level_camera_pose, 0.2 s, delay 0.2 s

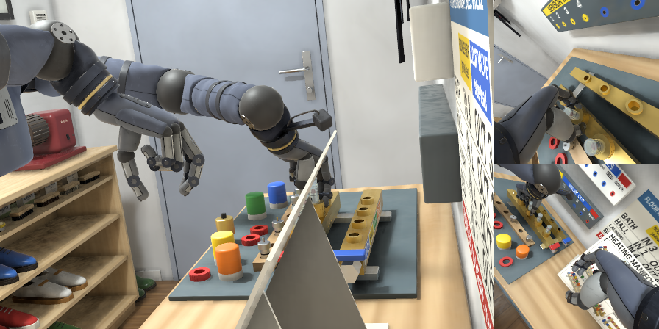R -137 185 791, 0 100 1, 100 0 8, 40, tips 15 19 124, 24 74 125, 7 74 125, -10 40 66, -22 39 59. L 80 320 1076, 0 100 0, -59 0 -80, 26, tips 15 -27 124, 23 -67 124, 7 -68 124, -10 -40 61, -21 -40 56. Base. Camera 399, -3 21 98, 99 14 0
R466546448500600501600500508040t500500500i500500500m500500500r500500500l500500500 L520580519500600500441500420026t500500500i500500500m500500500r500500500l500500500 B500500500

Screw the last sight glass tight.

L520580519500600500421500439010t501488497i499505499m499506499r500500497l500499497
